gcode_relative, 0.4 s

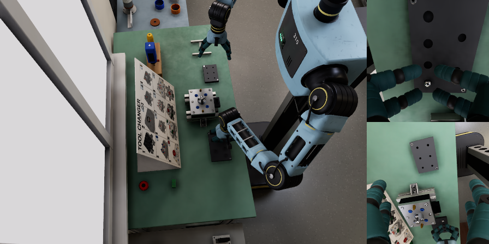R 301 -234 1030, 3 13 -99, -98 20 0, 112, tips 19 -66 131, 19 66 131, -19 66 131, -19 -66 131. L 290 115 861, 0 0 -100, 100 1 0, 13, tips 19 15 109, 19 -15 109, -19 -15 109, -19 14 110. Base. Camera 482 577 2106, -1 -41 -91, -100 8 -2

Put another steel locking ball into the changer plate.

T2 G91 G1 X0.6 Y-0.2 Z-9.6 A0.0 B0.0 C0.0 S13.3
